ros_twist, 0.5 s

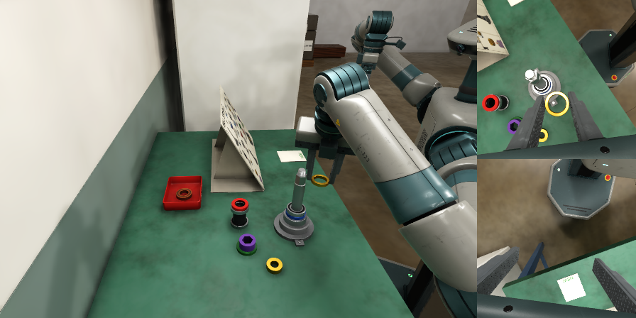R 339 -155 273, 0 0 -100, 0 100 0, 128. L 376 409 241, 5 -38 -92, -99 -14 1, 40. Base. Camera 321 998 616, 36 -78 -51, -90 -43 1

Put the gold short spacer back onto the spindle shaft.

right_twist: {linear: {x: 0.001, y: -0.001, z: 0.000}, angular: {x: 0.00, y: 0.00, z: 0.00}}
right_gripper: {position: 0.128}
left_twist: {linear: {x: 0.077, y: -0.081, z: -0.020}, angular: {x: 0.00, y: 0.00, z: 0.00}}
left_gripper: {position: 0.031}
cmd_vel: {linear: {x: 0.000, y: 0.000}, angular: {z: 0.000}}
